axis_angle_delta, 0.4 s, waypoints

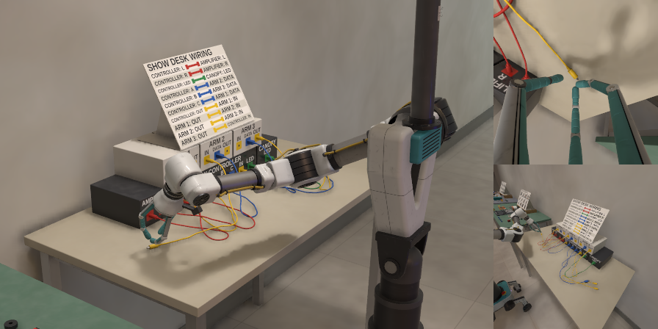R 684 182 48, 51 -9 -85, 1 99 -11, 20, tips 0 -36 199, 6 3 199, -6 3 199. Base. Camera -568 1484 940, 54 -76 -35, -81 -58 1

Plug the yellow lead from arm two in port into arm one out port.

position: 0.0 -0.9 0.0; rotation: 0.04 0.02 1.00 2.3; gripper: 2.0; thumb: 0.0 0.0 0.0; index: 0.0 0.0 0.0; middle: 0.0 0.0 0.0
base: 0.0 0.0 0.0
